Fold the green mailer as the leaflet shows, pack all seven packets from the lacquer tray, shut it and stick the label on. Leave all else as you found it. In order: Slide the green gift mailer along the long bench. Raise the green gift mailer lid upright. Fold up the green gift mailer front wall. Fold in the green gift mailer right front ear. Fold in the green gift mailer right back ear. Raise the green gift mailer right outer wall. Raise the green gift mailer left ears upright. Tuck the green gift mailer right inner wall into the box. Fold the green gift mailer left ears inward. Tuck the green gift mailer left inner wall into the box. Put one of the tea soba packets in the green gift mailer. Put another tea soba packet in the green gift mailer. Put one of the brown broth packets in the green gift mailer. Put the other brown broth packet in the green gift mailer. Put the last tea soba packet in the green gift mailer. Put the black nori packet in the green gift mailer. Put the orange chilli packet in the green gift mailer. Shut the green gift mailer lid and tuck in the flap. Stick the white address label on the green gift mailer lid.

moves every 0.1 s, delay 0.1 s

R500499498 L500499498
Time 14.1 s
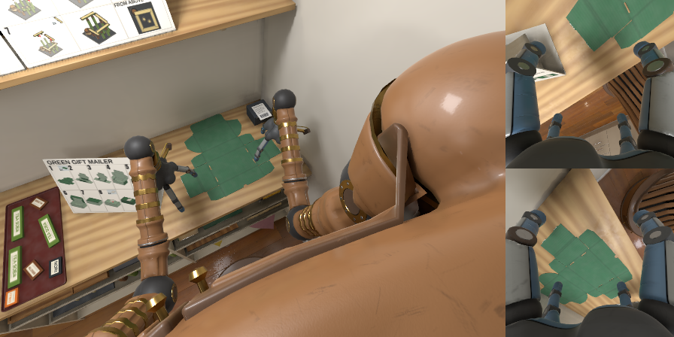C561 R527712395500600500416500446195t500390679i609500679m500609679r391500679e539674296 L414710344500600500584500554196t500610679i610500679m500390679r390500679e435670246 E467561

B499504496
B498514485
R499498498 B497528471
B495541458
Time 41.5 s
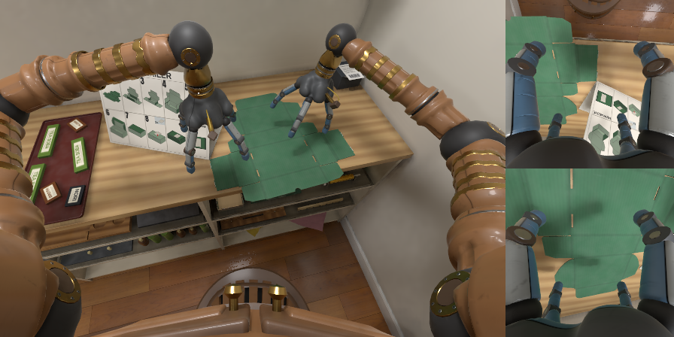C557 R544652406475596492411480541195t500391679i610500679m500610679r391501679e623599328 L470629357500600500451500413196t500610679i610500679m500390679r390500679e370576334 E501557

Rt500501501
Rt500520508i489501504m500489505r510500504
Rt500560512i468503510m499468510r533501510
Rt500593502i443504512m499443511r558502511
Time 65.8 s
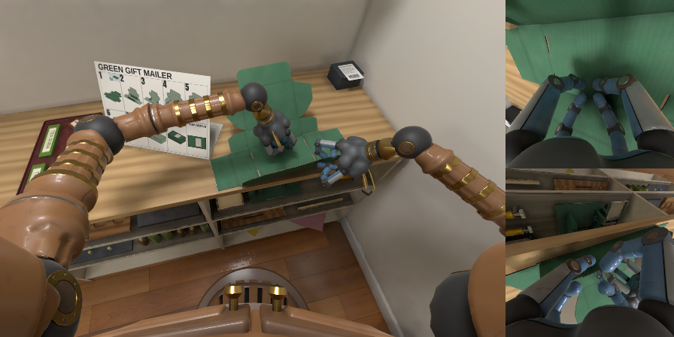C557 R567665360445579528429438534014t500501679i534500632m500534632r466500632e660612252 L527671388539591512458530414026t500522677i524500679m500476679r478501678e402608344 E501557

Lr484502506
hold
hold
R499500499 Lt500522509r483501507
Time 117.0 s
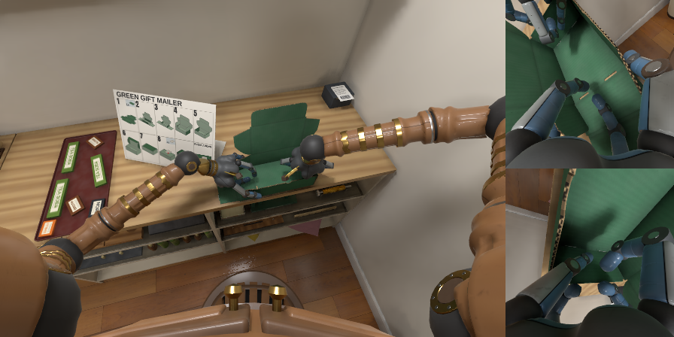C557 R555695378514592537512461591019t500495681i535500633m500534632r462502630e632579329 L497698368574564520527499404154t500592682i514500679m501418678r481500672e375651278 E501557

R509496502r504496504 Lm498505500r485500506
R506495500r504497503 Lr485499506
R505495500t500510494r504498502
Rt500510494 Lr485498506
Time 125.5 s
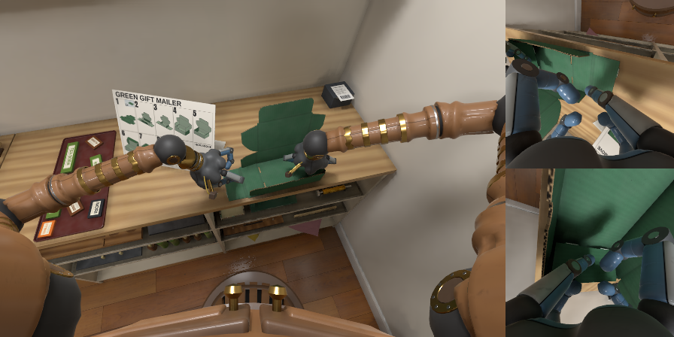C557 R558693381515591539510460591014t500501678i535500633m500534632r466500632e632576328 L478680355547586517463537415015t500500679i534500632m500466633r466500632e353620292 E501557

L508515514509533515500
Rt500499500 L510517514509534515500e525466557
L511520513508532515500e531471553
L512528511507528514500e535483545
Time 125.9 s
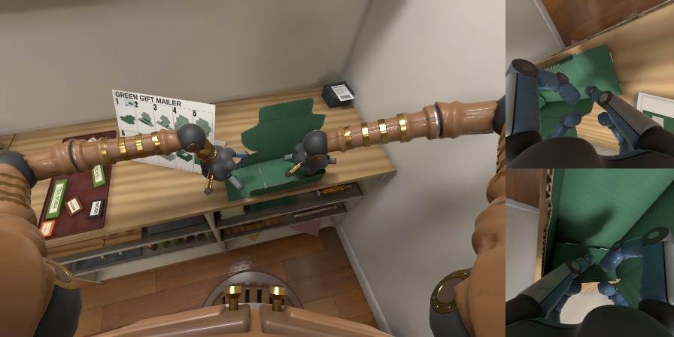C557 R558693381516591538510460591015t500500678i535500633m500534632r466499632e632575328 L482689362531595508417531455015t500500679i534500632m500466633r466500632e364604320 E501557

L512533507505522511500e534495534
Rt500500501 L507529503502512506500
Rr499500501 L502520500
L499514499
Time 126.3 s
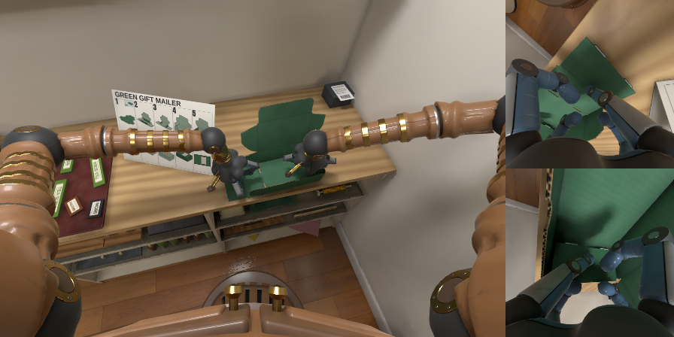C557 R557693381516591538510460591014t500501679i535500633m500534632r466499632e632575328 L485701364523597506406523475015t500500679i534500632m500466633r466500632e373603328 E501557

L499510498
Rt500499501 L500508499
hold
Rt500498501r501500500 L502506499500500500500t500508505
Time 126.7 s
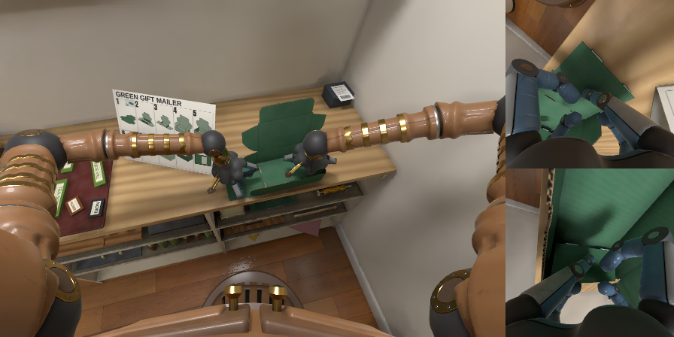C557 R558693381515591539510460591014t500501679i535500633m500534632r465500633e632576329 L484703365523597506406524475007t500493674i534500632m500466633r466500632e374605328 E501557

Rt500498501 Lt500509505
Rt500496501r501500500
R501500500 Lt500511506
R504501502500501500500 L501507499t500514508
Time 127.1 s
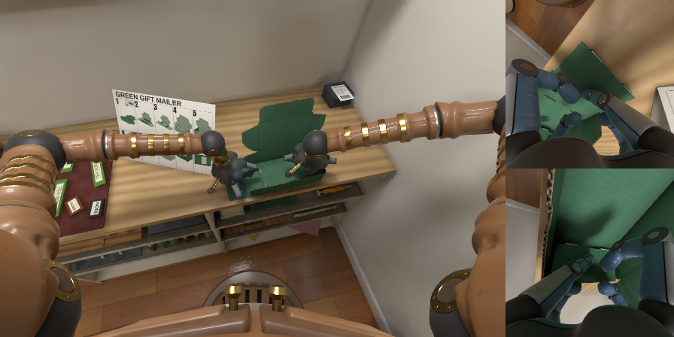C557 R558693381515591539510460591016t500499679i535500633m500534632r465500632e632575329 L484703364524597507406524475007t500492674i534500632m500466633r466500632e373605328 E501557

R506502504t500499499 L499508498t500516508
R507502503t500500499r501500500 L498509498t500517509
R508502502t500500499 L498510498t500518510
R510502502r500500501 Lt500519511
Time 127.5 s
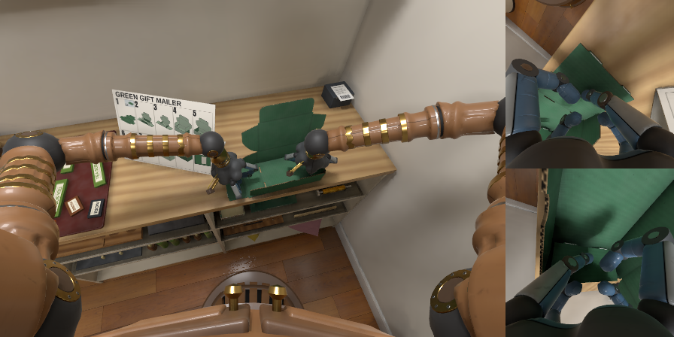C557 R560694383516591538510460591018t500496679i535500633m500534632r467500631e633576328 L483704364524597507406525475004t500490672i534500632m500466633r466500632e372606327 E501557

R512501503t500501500r499500501e505497496 Lt500522512
R512499503500501500500t500503499e504495497
R512498502r499499502e504495497 Lt500525513
R512497502t500503499r499500501 Lt500527515
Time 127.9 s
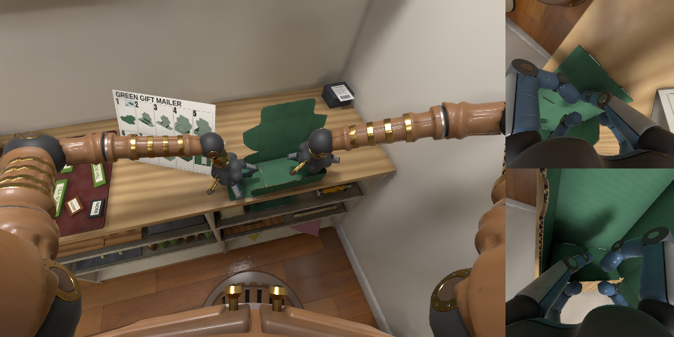C557 R562694383515591538511461591019t500495680i535500633m500534632r466500632e635574326 L484705364525597507407525475003t500488670i534500632m500466633r466500632e373606327 E501557

R511496502 L497506498t500531516
R510496502t500505498 Lt500532517
R509497502 Lt500535517
Rt500508497 Lt500537518
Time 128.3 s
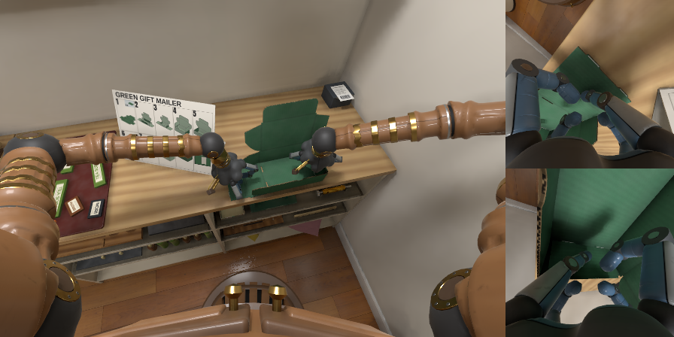C557 R564693383514592538511461591023t500492682i535500633m500534632r466500633e636573325 L484704364525597507407526475004t500490672i534500632m500466633r466500632e373606327 E501557

Rt500510496
Rt500513493 Lt500540518
Rt500514493 Lt500541518
R508498502t500513493 Lt500542518
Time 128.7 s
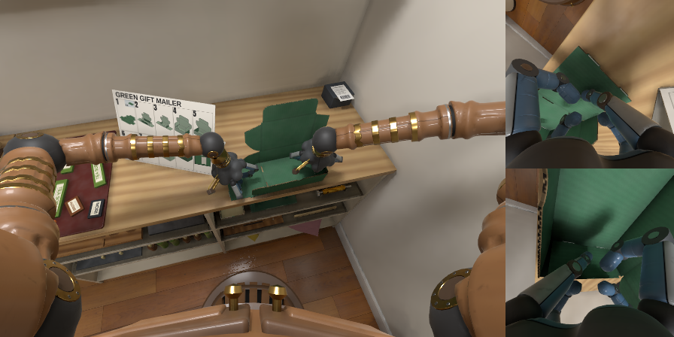C557 R564693383514592538512461591018t500497681i535500633m500534632r466500633e636573325 L484704364525597507407526475005t500491673i534500632m500466633r466500632e372606327 E501557

R510498501501501498500t500511493 L494510497t500544518
R511498500t500511493 L492511497t500544518
R513498501 L491511496t500545518
R514498503t500511493r500499500 L491512496
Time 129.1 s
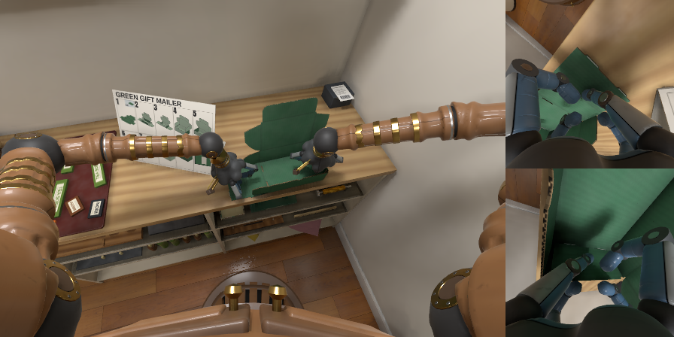C557 R565693383514592538512461591017t500498680i535500633m500534632r466501632e637573324 L484704364525596507407526475006t500492673i534500632m500466633r466500632e372606326 E501557

R514499504 L492512497
R514500504t500512493 L493512498t500544519
R513503504501502497500 Lt500543519
R511505503 Lt500543519
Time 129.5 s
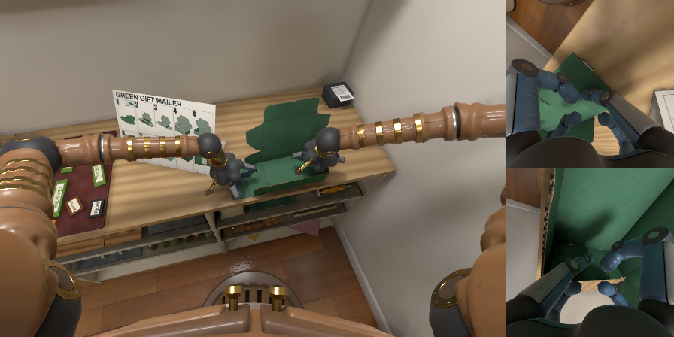C557 R566693383513592538512461591017t500498680i535500633m500534632r466500632e638573324 L483704364526596507407527475006t500492672i534500632m500466633r466500632e371606326 E501557

R510506503t500513492r500500499
R509506503
R510507503e497501503
R510507504r501498501e498502502 Lt500544519
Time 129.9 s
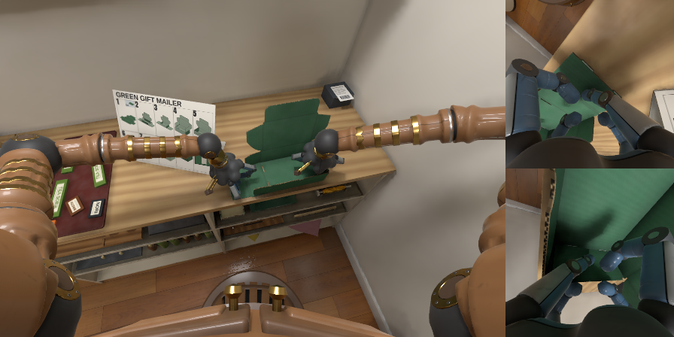C557 R566695383514592537512461591014t500501678i535500633m500534632r465502630e638575324 L483704365526596507407527475006t500491672i534500632m500466633r466500632e371606326 E501557

Rr501497502e499502501
Rr501496502 Lt500545519
Rt500508495r501496503 Lt500546519
Rr501495503
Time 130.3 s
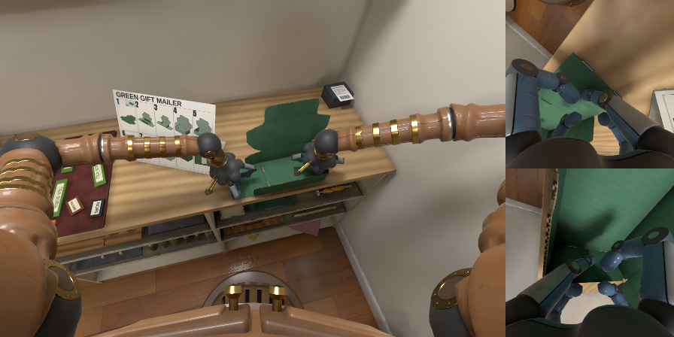C557 R566695383514592537512461591013t500502678i535500633m500534632r465502630e637574325 L483704365526596507407527475006t500491672i534500632m500466633r466500632e371606327 E501557

R510504505 Lt500547519
R511501505t500507495r501494504 L495512498
R513498506t500508495 L493513497t500548519
R515495506t500509495r501495504 L492513497
R516494505 L492512497t500548520
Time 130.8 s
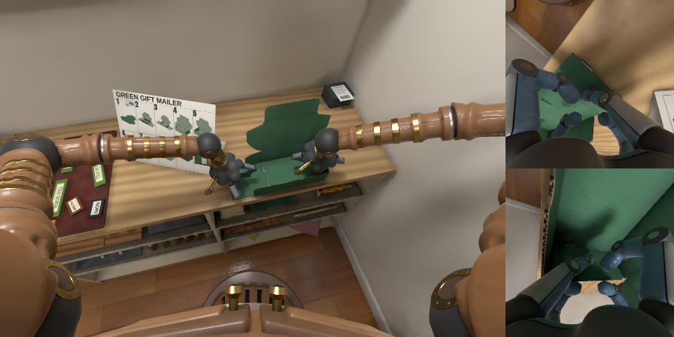C557 R566694384514592537512462592017t500498680i535500633m500534632r466498632e638573324 L482704364526596507407527475005t500490671i534500632m500466633r466500632e370606326 E501557

R515493504 L492512497t500547520
R514495503t500514492 L492512496
R513499503
R512503503t500515491r499500500 Lt500546520
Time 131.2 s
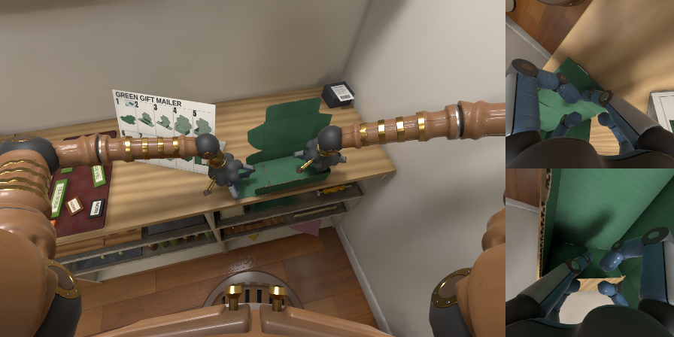C557 R568692384514592537513461591018t500496681i535500633m500534632r466496634e639572323 L481704364526596507407527475005t500491671i534500632m500466633r466500632e370606325 E501557

R511506503r499501500 L495512498t500545520
R510507503t500515491r499501500 Lt500544520
R509507503t500514491r499502501 Lt500543520
R509508503 Lt500544519
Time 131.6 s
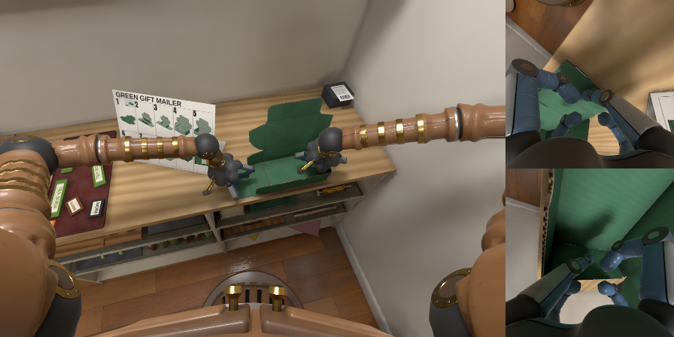C557 R569694384514592537512461591015t500500679i535500633m500534632r466499632e639574323 L481704364526596507407527475005t500491672i534500632m500466633r466500632e370606325 E501557

R509508504t500512492r500500502 Lt500545519
Rt500510493r500499503
Lt500544520
Rt500508494r500498504
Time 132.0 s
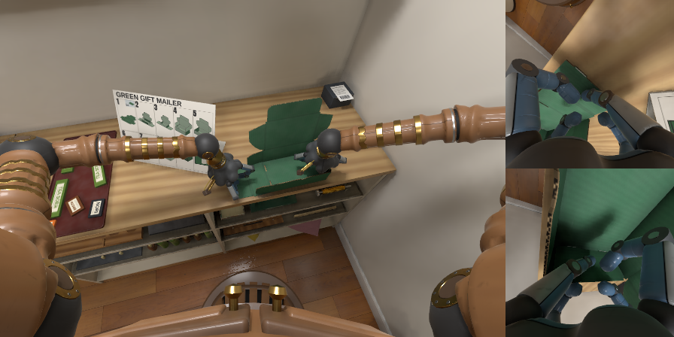C557 R569695384515592537512461591012t500503677i535500633m500534632r465502630e639574324 L481704365526596507407527475005t500491671i534500632m500466633r466500632e370606326 E501557

Rt500509494r500497504
R510508505r500497505
R510510505t500508495e499506500
R511511505t500508495r500496506e499506500
R511512506e501508498
R512513506r500495506e502509497
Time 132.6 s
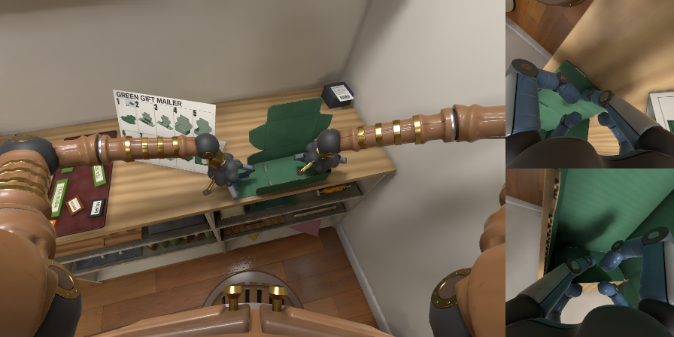C557 R569696384515592537511461591011t500504676i535500633m500534632r466502628e638574325 L481704365526596507407527475005t500490671i534500632m500466633r466500632e370606326 E501557

Rt500506496r500495509e502509497
R513513506t500505497r499494510
Rr499494511
Rt500504498r499493511
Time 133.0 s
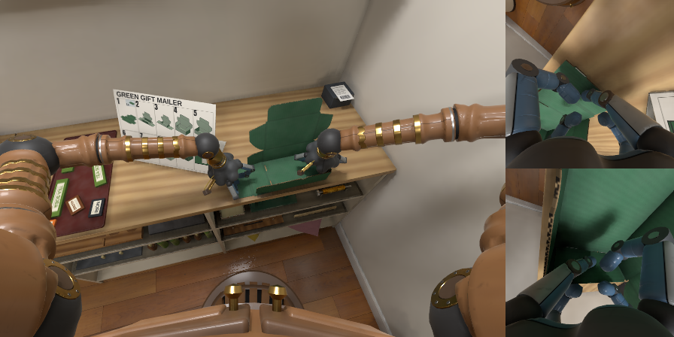C557 R570696385515592537511461592011t500504676i535500633m500534632r466501628e639574325 L481704365526596507407527475005t500490671i534500632m500466633r466500632e370606326 E501557

Rt500503498r499493512 Lt500544520
Rt500502499r498493512
Rt500501500r498492513
R512512505t500501500 Lt500546519
R511508505t500500499r498493512 Lt500546520
R509505505502502498500t500501499r498493512
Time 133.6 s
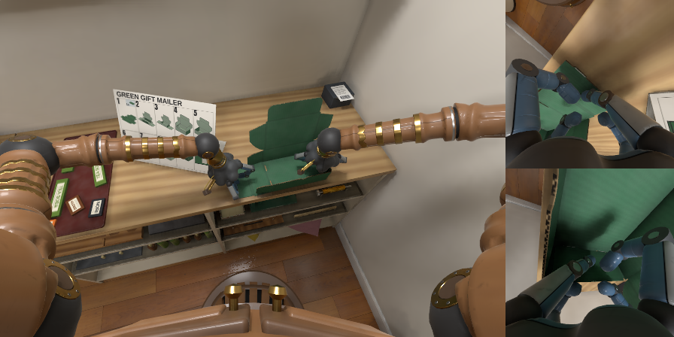C557 R570695385516592537511461592012t500502678i535500633m500534632r466499629e638573325 L481704365526596507407527475005t500490671i534500632m500466633r466500632e370606326 E501557

R507503505501504491500t500501499r497495513e482502516 Lt500545520
R506503506500506487500r497496512
R506505505500505490500r498496510
R508509504t500506497r500500508 Lt500543520
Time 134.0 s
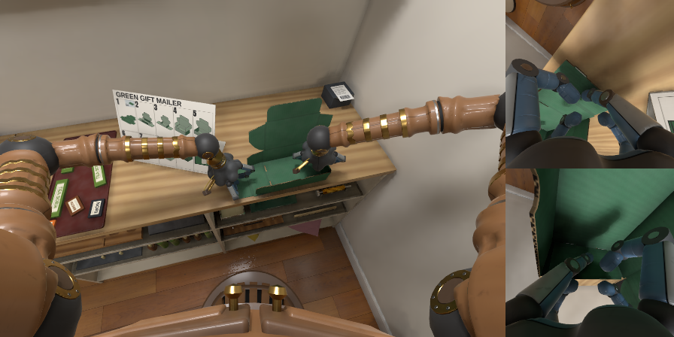C557 R569694385527590534510462592018t500497680i535500633m500534632r462494635e632573330 L481705364526596507407527475006t500491671i534500632m500466633r466500632e370606325 E501557

R510512503502501498500t500507496r502502508 Lt500542520
R511514503t500508496r502502507
R511515504r503502507
R510515505r504501507 Lt500544519
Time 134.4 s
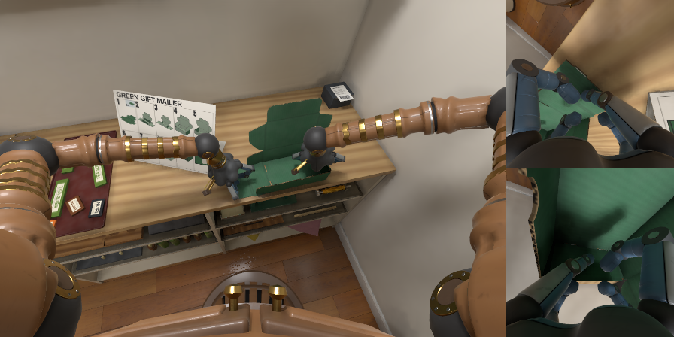C557 R569695386529589534510462592014t500500679i535500633m500534632r462498633e630574332 L481705365526596507407527475005t500490672i534500632m500466633r466500632e370606326 E501557

Rt500505497r504501507
R510514506r505501507 Lt500545519
Rt500503498 Lt500546519
Rr506500507
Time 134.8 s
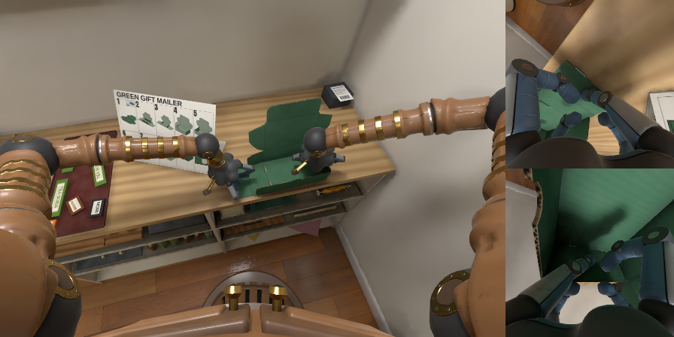C557 R569696385529589534510462592012t500503677i535500633m500534632r462500632e630575332 L481705365526596507407527475005t500491671i534500632m500466633r466500632e370606326 E501557

R509511507t500501499 Lt500545520
R506506506r507500508 Lt500544520
R502502506t500501500r507500507 Lt500543520
R499499503t500502499r507500506e496497504
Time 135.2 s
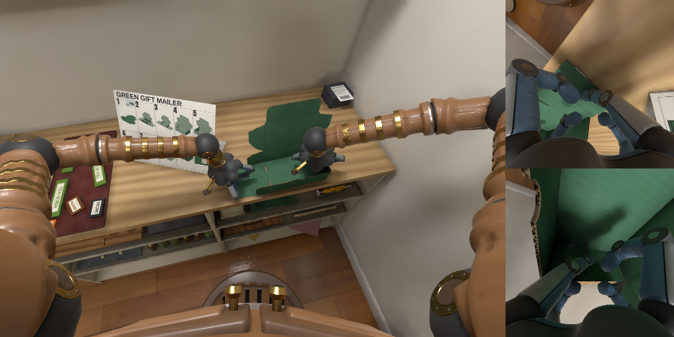C557 R569695385529589535510461592015t500500679i535500633m500534632r464500634e630575332 L481704365526596507407527475005t500491671i534500632m500466633r466500632e370606326 E501557

R497496500502499501500r505499505e501495500
R497495497502497508500r504498505 Lt500543519
R498496495503496512500t500504498r502498504
R500498496502498509500t500502499r502498501
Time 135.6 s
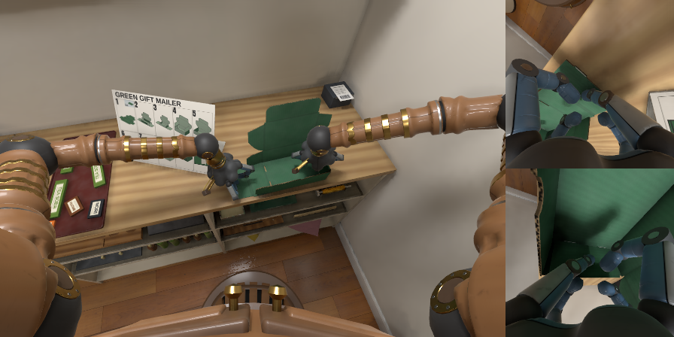C557 R567693384521590537511460591014t500501678i535500633m500534632r468501640e632572329 L481704364526596507407526475006t500491672i534500632m500466633r466500632e369605325 E501557

Rr501497500 Lt500543519
Rr500497499
R498501499t500499500r500497498
Rr497499497
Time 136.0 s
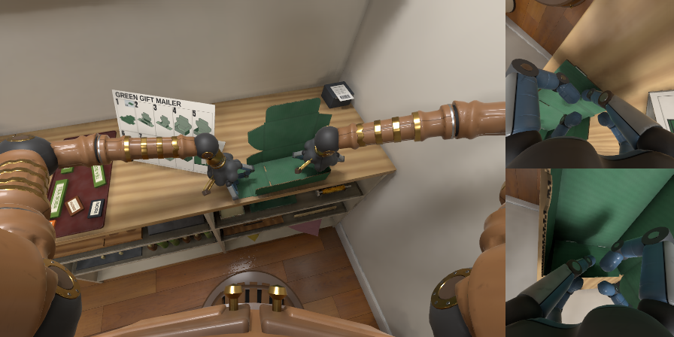C557 R567692384516591538512460591012t500503677i535500633m500534632r469499639e637573324 L480704364525596507407526475006t500491672i534500632m500466633r466500632e369605325 E501557

R501500501t500498501r497500497 L496515498
R502500502r497501496 L496516498t500544519
R504501502t500498501r498501496 L496517498t500543519
R506502502t500498501 L496518498t500545519
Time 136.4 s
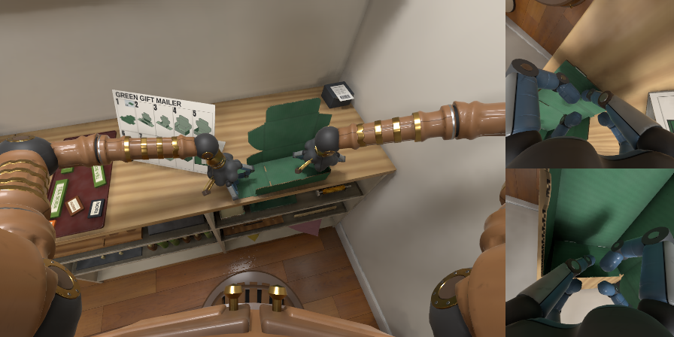C557 R568692384516591538512460591013t500501678i535500633m500534632r466500634e637573324 L480704364526596507407527475005t500490671i534500632m500466633r466500632e369606325 E501557

R507502502t500498502
R507501502r500500499 L497517498
R508500502t500497501e501497499 Lt500546521
R509500502t500496502e502494499 Lt500545521
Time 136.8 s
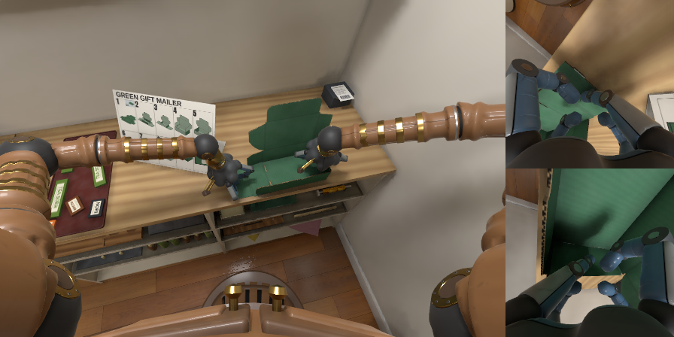C557 R569693385515591538512460591014t500501679i535500633m500534632r466500632e639573323 L480705364526596507407527475004t500489669i534500632m500466633r466500632e369606325 E501557

R510499502500500499500t500497501e501496499
R510499502t500499500
R510500502t500499500 Lt500545522
Rt500502499 Lt500545522
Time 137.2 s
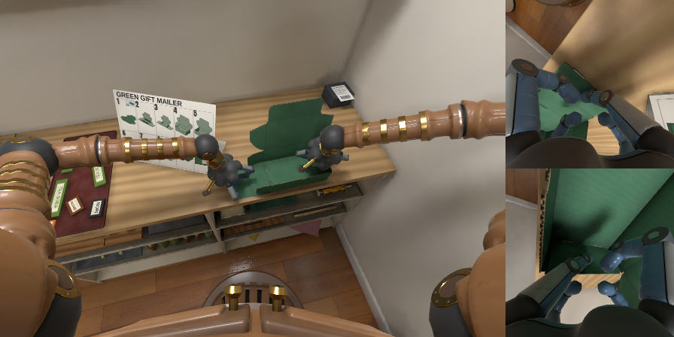C557 R570692385514591538511460591019t500496681i535500633m500534632r466500632e640571323 L481705364526596507407527475003t500488669i534500632m500466633r466500632e370606325 E501557

Rt500503498 Lt500544522
Rt500504498 Lt500545521
Rt500505497 Lt500546521
Lt500547522
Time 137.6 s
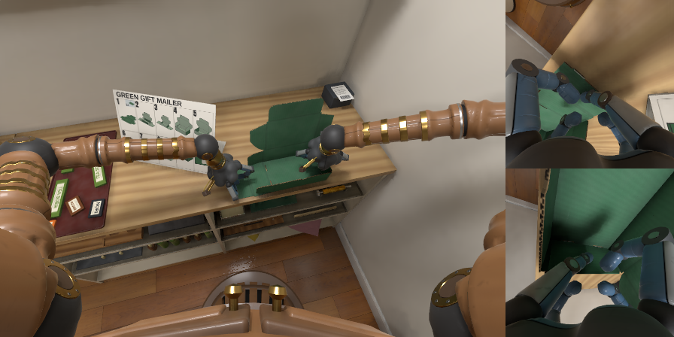C557 R570692385514591538512460591019t500496681i535500633m500534632r466500632e640571323 L481705364526596507407527475002t500488669i534500632m500466633r466500632e370606325 E501557

R509502502500502495500t500506497 Lt500546522
R506504503499506485500
R505506504498508479500t500506497e456506538 Lt500545522
R505507504499506485500t500506497e468506526
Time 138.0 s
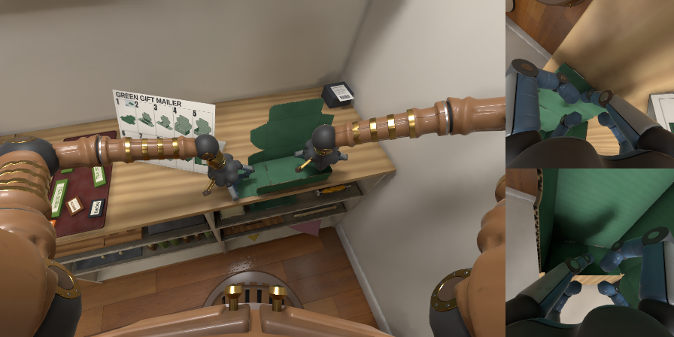C557 R570693385530589535511460591016t500499679i535500633m500534632r466500632e629572332 L481705364526596507407527475002t500488669i534500632m500466633r466500632e369606325 E501557

R507509504e488506509
R509511502 Lt500548522
R509512503 Lt500549522
R509513503t500498501
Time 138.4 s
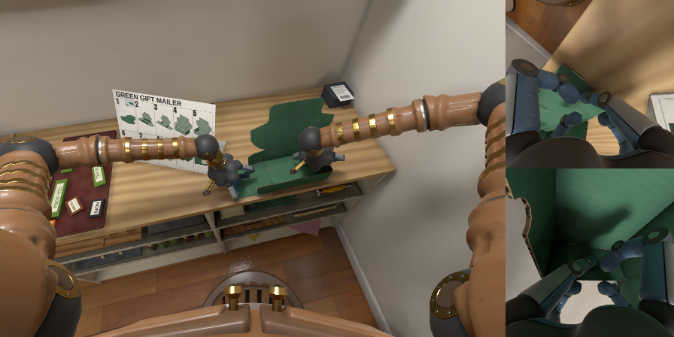C557 R570695385535587534511460591009t500505676i535500633m500534632r466500632e626574334 L481705364526596507407527475001t500487668i534500632m500466633r466500632e370606325 E501557

R509513504
R509514504t500495503 Lt500548523
R509513504t500493504r502499502
Rt500492505r503498502 Lt500547523
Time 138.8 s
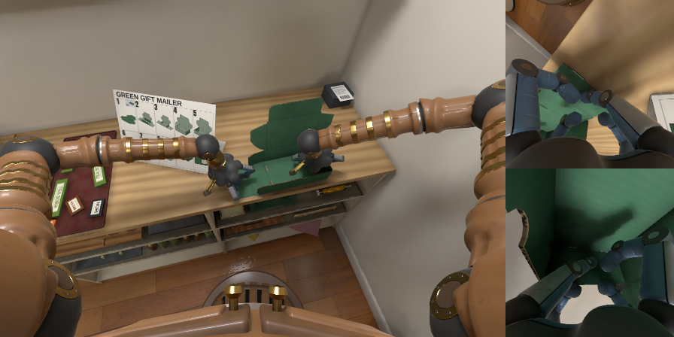C557 R570697386536587534510460591008t500507675i535500633m500534632r464501628e626576335 L481705365526596508407527475002t500487668i534500632m500466633r466500632e370607326 E501557

R510512504t500491505 Lt500548522
Rt500489506 Lt500549522
Rt500489506r504497504 Lt500550522
R509509504t500487507r504497505 Lt500550523
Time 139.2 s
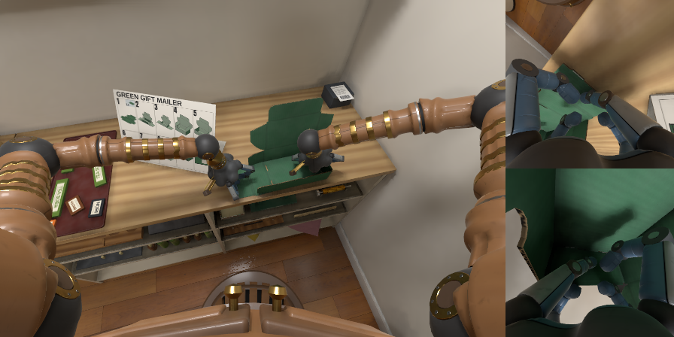C557 R570697386536587534510460591009t500506675i535500633m500534632r463501627e626576335 L481705365526596507407527475002t500487668i534500632m500466633r466500632e370607326 E501557

R508502505500500500500t500487507r505497506
R508496504500499501500t500486507r505498506e505493497 Lt500549523
R508494501500498505500t500488506r504499507e514491490 Lt500548523
R508496498500499507500t500491505r501500507e519493486
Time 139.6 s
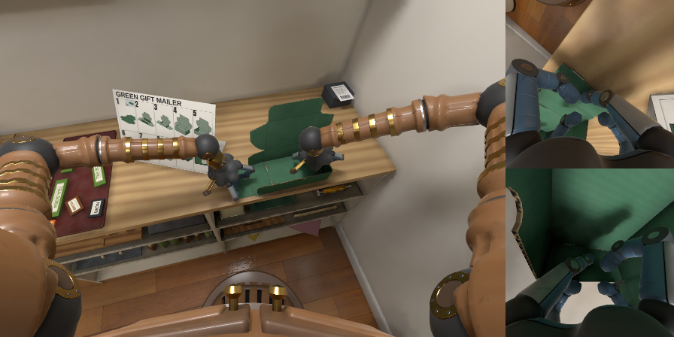C557 R570695386531588535509461592019t500496680i535500633m500534632r468498633e628573332 L481705364526596507407527475002t500488668i534500632m500466633r466500632e370606324 E501557

R507503497501500504500t500492504r500501504
R506510498t500496502r500501504 Lt500547523
R505515499t500499500
R505517500r498499504 Lt500546522
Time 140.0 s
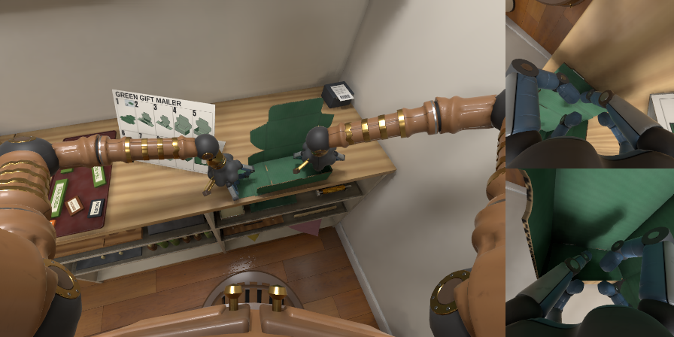C557 R570695386528589536510460591022t500493682i535500633m500534632r471501632e631573331 L481705364526596507407527475002t500488669i534500632m500466633r466500632e369606325 E501557

R505519501500500500500t500501500 Lt500547522
R506519502r497497507 Lt500548522
R508517502t500502499r496496509
R509516502t500499500r496496509 Lt500549522
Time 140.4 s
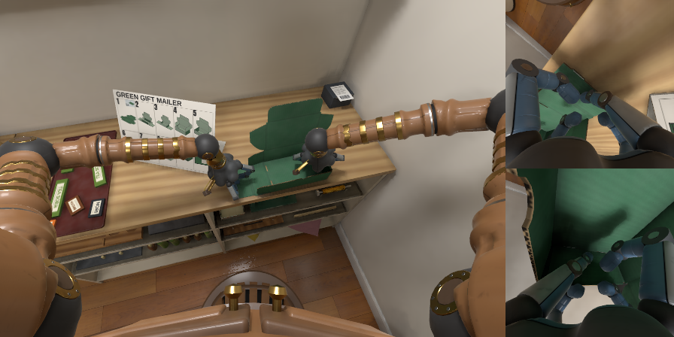C557 R570697386528589535510461592019t500496681i535500633m500534632r468504626e630575332 L481705365526596508407527475002t500487669i534500632m500466633r466500632e370607326 E501557

R506515502r495493511
R505515501t500502499r495493511e500508499 Lt500550523
R506514501t500504498r495494512
R508514501t500505498m501500501r495494513
